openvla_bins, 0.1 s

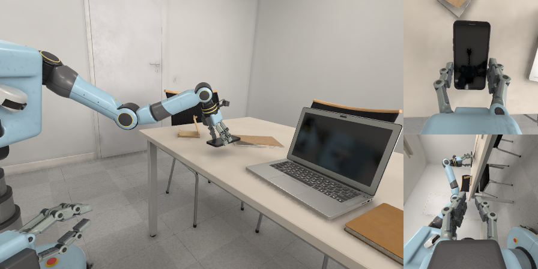R -226 154 411, 41 -20 89, 13 98 16, 20. L 84 23 963, 33 81 48, 60 21 -77, 72. Camera 341, 5 -96 -27

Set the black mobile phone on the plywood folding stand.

128 128 128 128 128 128 49 117 121 134 132 140 121 152
